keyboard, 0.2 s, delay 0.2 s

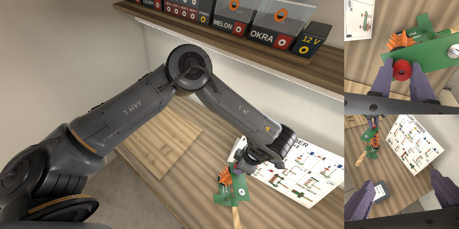R 535 288 -210, -9 69 72, 85 -32 42, 94. L 279 613 190, 0 100 0, -53 0 -85, 31. Base. Camera 841, 0 79 61, 100 0 0

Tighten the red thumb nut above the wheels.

L> e24 x13
